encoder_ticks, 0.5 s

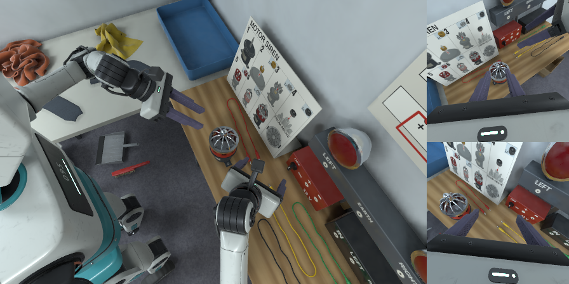R joints 48 52 -31 120 -123 84 28, 547 -232 204, 63 22 -74, 32 -95 0, 108. L joints 71 26 -52 120 -122 90 38, 490 -2 261, 53 -46 -72, -65 -76 0, 42. Torso joints 380. Camera 315 -327 865, 24 35 -90, 80 -60 -2
2594,2643,1693,3416,649,3008,2367,108,2852,2348,1456,3417,658,3070,2477,42,380

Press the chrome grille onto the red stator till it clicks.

done
